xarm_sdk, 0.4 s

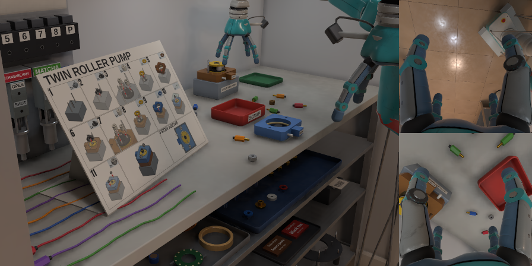R 405 -563 162, 0 -1 -100, 73 69 -1, 126, tips 0 -73 123, 73 0 123, 0 73 123, -72 0 123. L 418 280 266, 0 0 -100, 0 -100 0, 126, tips 0 73 123, 73 0 123, 0 -73 123, -73 0 123. Base. Camera 808 845 484, -18 -91 -37, -98 19 1
right.set_servo_cartesian([405.1, -563.3, 162.4, -179.4, 0.4, 133.4])
right.set_gripper_position(850)
right.move_thumb(0.0, -73.0, 123.3)
right.move_index(72.6, 0.0, 123.1)
right.move_middle(0.0, 72.9, 123.4)
right.move_ring(-72.3, 0.0, 123.1)
left.set_servo_cartesian([418.3, 279.7, 265.6, 180.0, 0.1, 0.1])
left.set_gripper_position(850)
left.move_thumb(0.0, 72.7, 123.1)
left.move_index(72.8, 0.0, 123.1)
left.move_middle(0.0, -72.8, 123.1)
left.move_ring(-72.8, 0.0, 123.1)
base.move(0.0, 0.0, 0.0)

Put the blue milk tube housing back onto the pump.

right.set_servo_cartesian([385.3, -470.5, 140.8, -179.5, 0.0, 133.4])
right.move_thumb(0.0, -72.9, 123.4)
right.move_index(72.7, 0.0, 123.0)
right.move_middle(0.0, 72.5, 123.3)
right.move_ring(-72.1, 0.0, 123.4)
left.set_servo_cartesian([418.3, 279.9, 265.5, 180.0, 0.1, 0.1])
